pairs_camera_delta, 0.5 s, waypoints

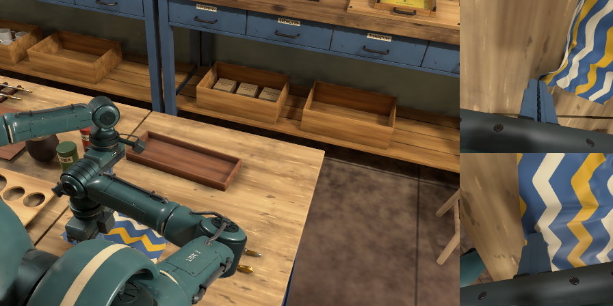R -291 209 997, -4 77 64, 32 -60 74, 0. L -308 90 1127, -10 88 47, -31 43 -85, 2. Base. Camera 816, 4 -77 -63

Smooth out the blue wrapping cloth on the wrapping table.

R: position x=+0 y=+9 z=-8 rotation rx=-0.5 ry=+0.7 rz=+0.3 | L: position x=+0 y=+0 z=+1 rotation rx=+0.8 ry=+0.1 rz=-0.1 grip=-2 | base forward=+0 left=+0 turn_left=+0.0
